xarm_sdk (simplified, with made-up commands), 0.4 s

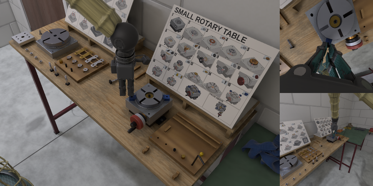R 658 -476 985, 0 1 -100, -76 -65 -1, 9. Base. Camera 181 -946 1650, 53 45 -71, 65 -76 0
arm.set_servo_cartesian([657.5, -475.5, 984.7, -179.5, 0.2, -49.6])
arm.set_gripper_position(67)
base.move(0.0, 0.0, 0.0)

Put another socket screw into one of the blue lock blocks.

arm.set_servo_cartesian([658.4, -476.6, 983.0, -179.5, 0.2, -49.6])
arm.set_gripper_position(0)
